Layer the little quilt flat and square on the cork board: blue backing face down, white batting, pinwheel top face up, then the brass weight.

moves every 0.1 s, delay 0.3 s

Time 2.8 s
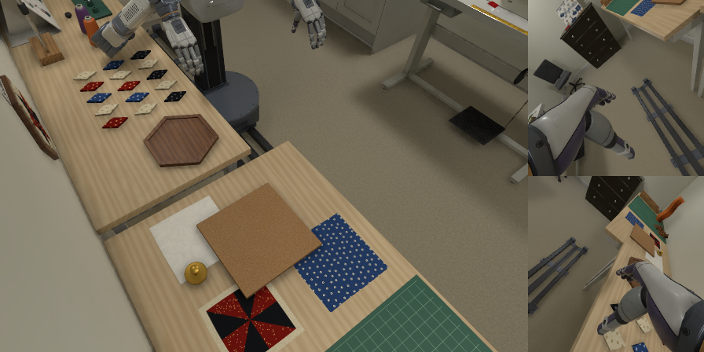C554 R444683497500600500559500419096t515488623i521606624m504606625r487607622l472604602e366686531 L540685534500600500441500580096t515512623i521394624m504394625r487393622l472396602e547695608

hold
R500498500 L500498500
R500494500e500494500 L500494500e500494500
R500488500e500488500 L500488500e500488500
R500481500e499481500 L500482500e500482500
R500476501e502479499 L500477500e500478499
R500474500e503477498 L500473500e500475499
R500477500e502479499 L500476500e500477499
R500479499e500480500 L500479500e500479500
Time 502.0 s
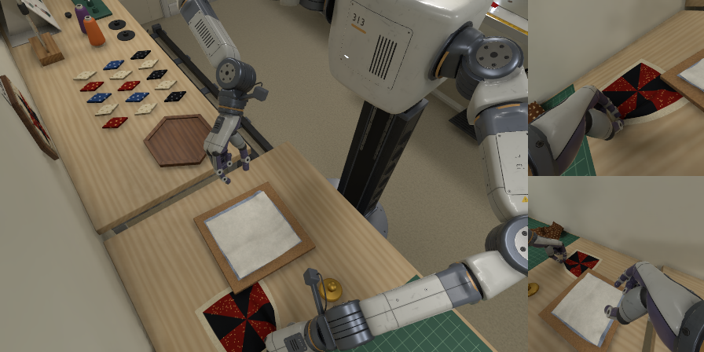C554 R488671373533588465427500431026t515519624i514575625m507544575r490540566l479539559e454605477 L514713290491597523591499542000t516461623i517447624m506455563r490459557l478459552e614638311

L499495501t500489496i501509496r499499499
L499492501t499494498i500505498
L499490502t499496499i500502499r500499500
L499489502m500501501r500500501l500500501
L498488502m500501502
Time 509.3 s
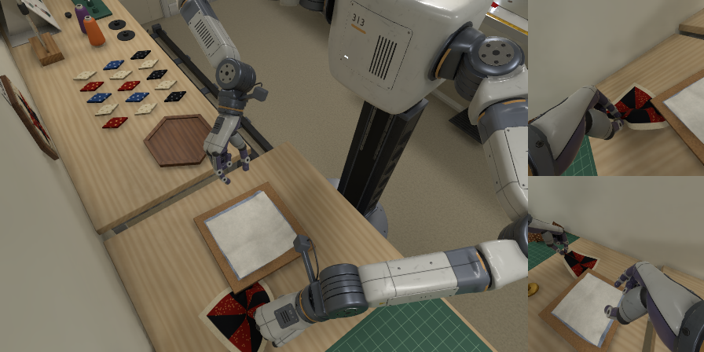C554 R488671373533588465427500431026t515519624i515575625m507544575r490540566l479539559e454605477 L507693299490597523589499545000t516461623i516446624m506456565r490457558l478458552e615630309

L494489509500498500500
L494489509500498500500
L493489509500498500500
L494488509
L495488508500499500500
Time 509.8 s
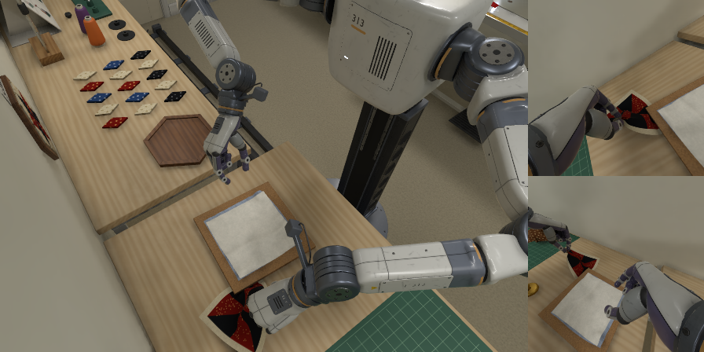C554 R488671373533588465427500431026t515519624i515575625m507544575r490540566l479539559e454605477 L504687304489597522588499548000t516461623i516446624m506456565r490457558l478458552e613628308

L495487505
L495486503
L496485502
L498485500
L499486499t500496499i501505499
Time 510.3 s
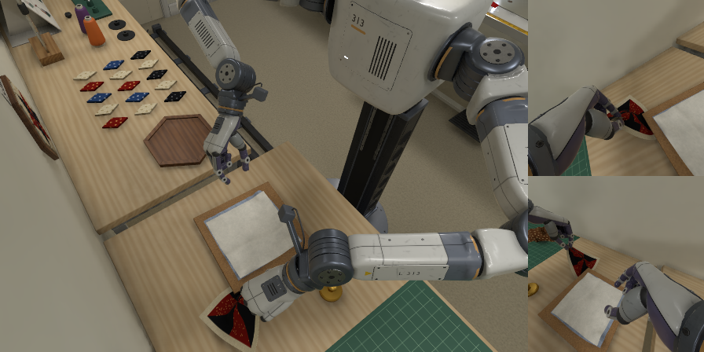C554 R488671373533588465427500431026t515519624i515575625m507544575r490540566l479539559e454605477 L501681307489597522587499549000t516461623i516446624m506456565r490457558l478458552e611626308

L499488498t500494498i501506498m500500499r500500499
L499490498t500493497i501508497m500499499l501500499
L499492498t500491497i501509497
Lt501489496i502510496m500500499r500499499
Lt501488496i502511496m500500499
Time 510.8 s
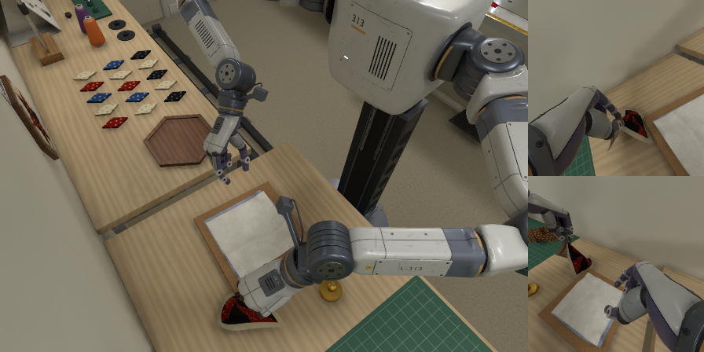C554 R488671373533588465427500431026t515519624i514575625m507544575r490540566l479539559e454605477 L501675306489597522587499549000t516461623i516446624m506455564r490458557l478458552e611624308

hold
hold
hold
hold
hold
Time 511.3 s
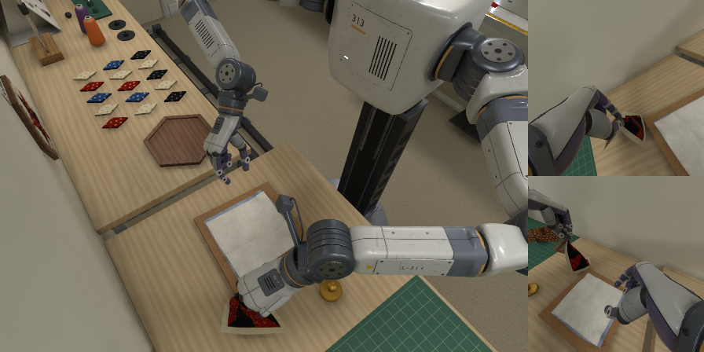C554 R488671373533588465427500431026t515519624i515575625m507544575r490540566l479539559e454605477 L501674306489597522587499549000t516461624i517447625m506455563r490457556l479458551e611623307

hold
hold
hold
hold
hold
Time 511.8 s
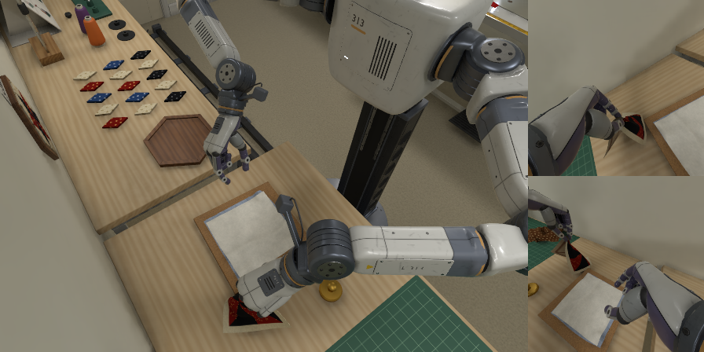C554 R488671373533588465427500431026t515519624i515575625m507544575r490540566l479539559e454605477 L501674306489597522587499549000t516461624i517447625m506455563r490457556l479458551e611623307

hold
hold
hold
hold
hold
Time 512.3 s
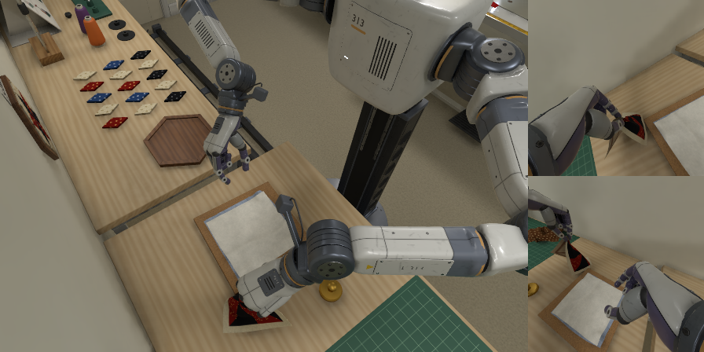C554 R488671373533588465427500431026t515519624i514575625m507544575r490540566l479539559e454605477 L501674306489597522587499549000t516461624i517447625m506455563r490457556l479458551e611623307

hold
hold
hold
hold
hold
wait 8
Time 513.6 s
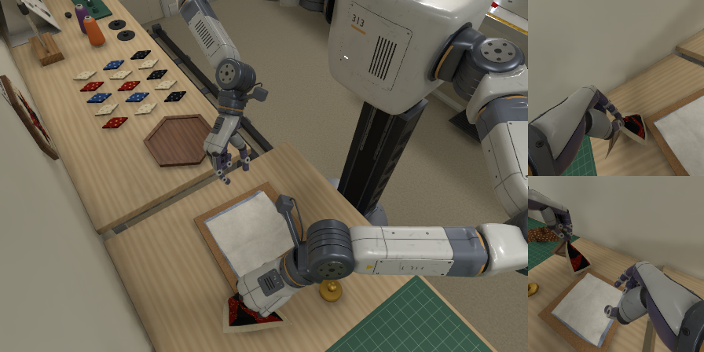C554 R488671373533588465427500431026t515519624i515575625m507544575r490540566l479539559e454605477 L501674306489597522587499549000t516461624i517447625m506455563r490457556l479458551e611623307

hold
hold
hold
hold
hold
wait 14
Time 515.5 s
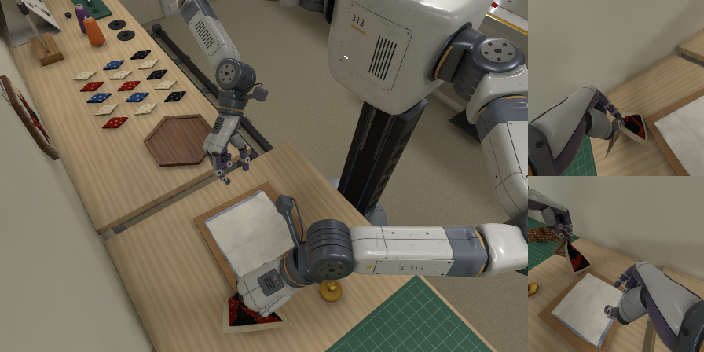C554 R488671373533588465427500431026t515519624i515575625m507544575r490540566l479539559e454605477 L501674306489597522587499549000t516461624i517447625m506455563r490457556l479458551e611623307

hold
hold
hold
hold
hold
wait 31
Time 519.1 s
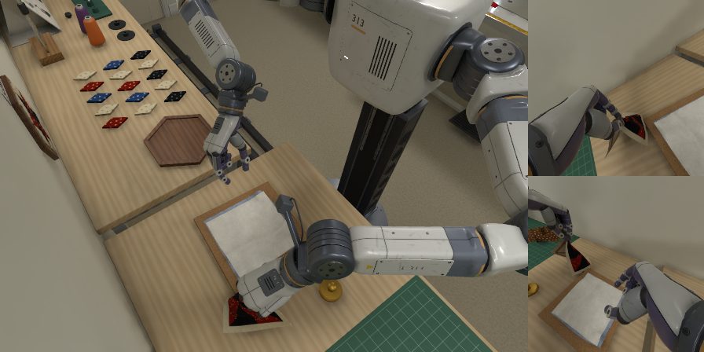C554 R488671373533588465427500431026t515519624i515575625m507544575r490540566l479539559e454605477 L501674306489597522587499549000t516461624i517447625m506455563r490457556l479458551e611623307

hold
hold
hold
hold
hold
hold
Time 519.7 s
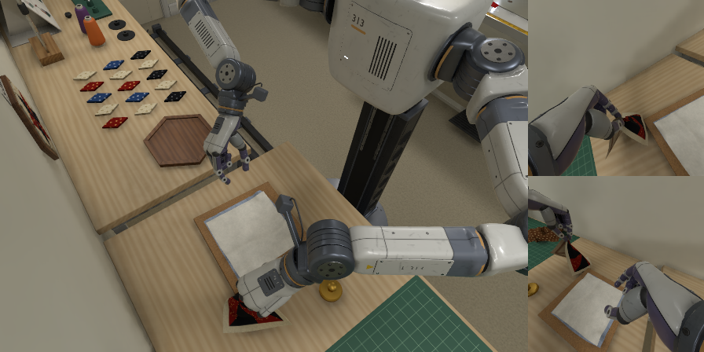C554 R488671373533588465427500431026t515519624i515575625m507544575r490540566l479539559e454605477 L501674306489597522587499549000t516461624i517447625m506455563r490457556l479458551e611623307

hold
hold
hold
hold
hold
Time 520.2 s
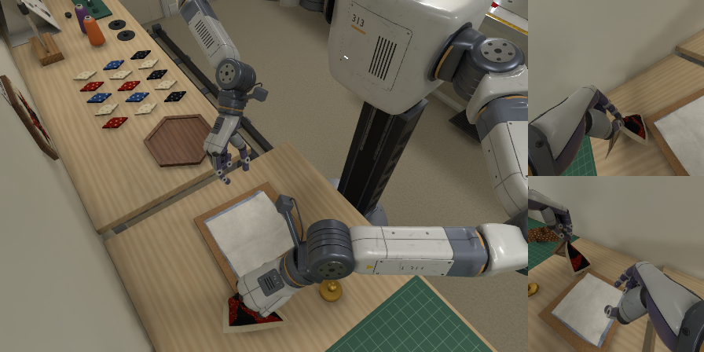C554 R488671373533588465427500431026t515519624i515575625m507544575r490540566l479539559e454605477 L501674306489597522587499549000t516461624i517447625m506455563r490457556l479458551e611623307

hold
hold
hold
hold
hold
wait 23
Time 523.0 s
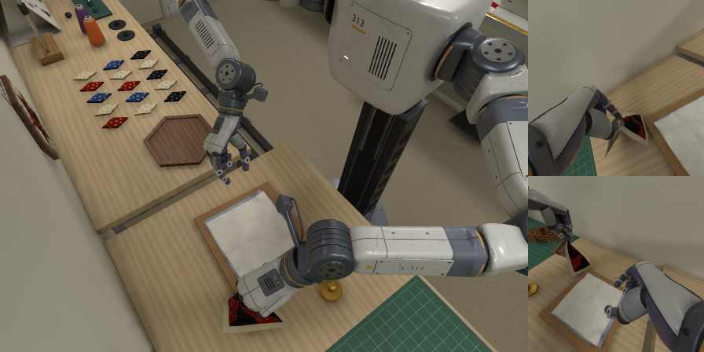C554 R488671373533588465427500431026t515519624i515575625m507544575r490540566l479539559e454605477 L501674306489597522587499549000t516461624i517447625m506455563r490457556l479458551e611623307

hold
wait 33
R500498499499501499500 L500494500500499500500
R500496498498502498500 L500488500500498500500
R500492496496503497500 L499480499500497500500e500490499
R500490496496503496500 L499477500500496500500
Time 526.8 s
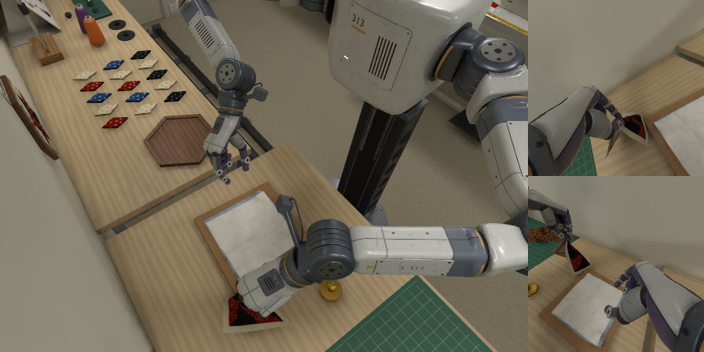C554 R488671373533588465427500431026t515519624i515575625m507544575r490540566l479539559e454605478 L501674306489597522587499549000t516461624i517447625m506455563r490457556l479458551e611623307

R500489495495503495500 L498473500500496500500t500492498i501507498
R500490495495504495500 L498473500500495500500t500496499i501503499
R501489494495504496500 L498472500500495500500t500495499i501504499m500500501r500501500
R501489494495504496500 L499473500500495499500r500501501l500500501e497486499
R501490494495504496500 L498472500500495500500m500501502
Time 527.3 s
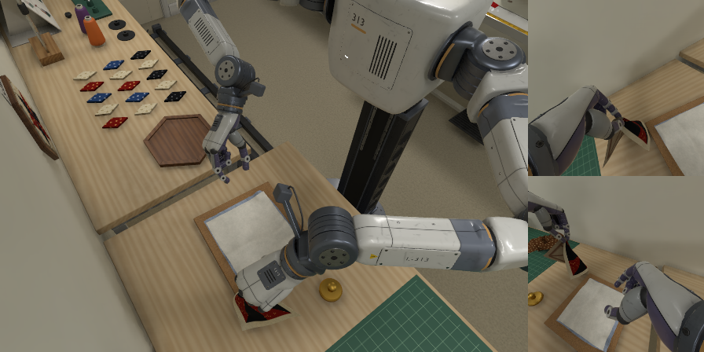C554 R488667370536583458424500435026t515519624i515575625m507544575r490540566l479539559e454606479 L500664306487597521584499554000t516461624i517446625m506455563r490457556l479458551e610618307

R501490495494504496500 L497472500500494500500i500505498
R501490494494504496500 L497472501500494500500t500495498
R502491494495504496500 L497473501500494499500
R501491493495505496500 L497473501500494500500
R501490493495505497500 L497473501500494500500
